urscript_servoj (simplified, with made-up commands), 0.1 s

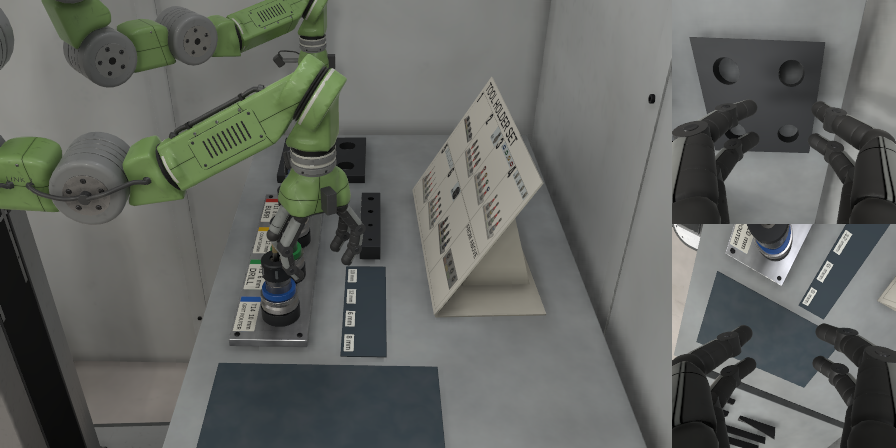R joints -1 -14 85 46 73 -162 48, 499 -188 213, -1 0 -100, 90 44 -1, 60, tips 19 -38 147, 18 38 146, -18 38 147, -18 -38 147. L joints 39 13 62 22 139 120 7, 484 522 119, -1 0 -100, 6 100 0, 51, tips 18 34 147, 18 -34 147, -18 -34 147, -18 34 146. Torso joints 806. Base. Camera 532 -1003 812, 0 83 -55, 100 -1 -3
right: servoj([-0.0180, -0.2434, 1.4814, 0.8079, 1.2759, -2.8353, 0.8324])
right: rq_move(134)
right: set_thumb([0.019, -0.038, 0.147])
right: set_index([0.018, 0.038, 0.146])
right: set_middle([-0.018, 0.038, 0.147])
right: set_ring([-0.018, -0.038, 0.147])
left: servoj([0.6777, 0.2284, 1.0878, 0.3763, 2.4233, 2.0983, 0.1214])
left: rq_move(151)
left: set_thumb([0.018, 0.034, 0.147])
left: set_index([0.018, -0.034, 0.147])
left: set_middle([-0.018, -0.034, 0.147])
left: set_ring([-0.018, 0.034, 0.146])
set_torso([0.806])
set_base([0.000, 0.000, 0.0000])

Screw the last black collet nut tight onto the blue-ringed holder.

right: servoj([0.0552, -0.2482, 1.4684, 0.8171, 1.2186, -2.7783, 0.4789])
right: rq_move(133)
right: set_thumb([0.019, -0.037, 0.147])
right: set_index([0.018, 0.039, 0.146])
left: servoj([0.6787, 0.2301, 1.0813, 0.3770, 2.4266, 2.0927, 0.1238])
left: set_ring([-0.018, 0.034, 0.147])
set_torso([0.808])
